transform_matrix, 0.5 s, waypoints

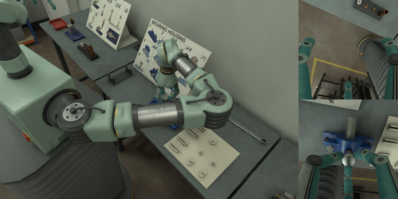R 427 -244 132, 0 0 -100, -55 -84 0, 27, tips 0 -21 146, 19 11 146, -19 11 146. L 379 555 324, 0 0 -100, 65 -76 0, 142, tips 0 82 147, 71 -41 147, -71 -41 147. Base. Camera -93 -565 792, 52 41 -75, 62 -78 0
right matrix: 0.836 -0.549 -0.002 0.427 -0.549 -0.836 -0.002 -0.244 -0.001 0.002 -1.000 0.132; gripper: 0.027; thumb: 0.000 -0.021 0.146; index: 0.019 0.011 0.146; middle: -0.019 0.011 0.146
left matrix: 0.760 0.650 -0.002 0.379 0.650 -0.760 -0.003 0.555 -0.003 0.001 -1.000 0.324; gripper: 0.142; thumb: 0.000 0.082 0.147; index: 0.071 -0.041 0.147; middle: -0.071 -0.041 0.147
base: 0.000 0.000 0.000

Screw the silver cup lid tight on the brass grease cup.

right matrix: -0.229 -0.973 -0.003 0.426 -0.973 0.229 0.000 -0.244 0.001 0.002 -1.000 0.133; gripper: 0.012; thumb: 0.000 -0.014 0.143; index: 0.009 0.007 0.142; middle: -0.011 0.005 0.142
